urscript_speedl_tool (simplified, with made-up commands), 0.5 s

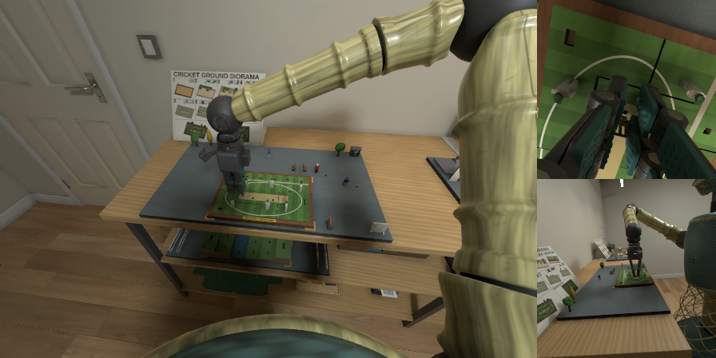R -100 440 457, 0 100 0, 13 0 99, 12. Base. Head -7 42. Camera 511, 0 67 74, 100 0 0

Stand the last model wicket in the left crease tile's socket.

speedl(in_tool([0.004, 0.001, 0.017, 0.00, 0.00, 0.00]), a=5)
rq_move(255)
set_base([0.000, 0.000, 0.000])
set_head([0.00, 0.00])
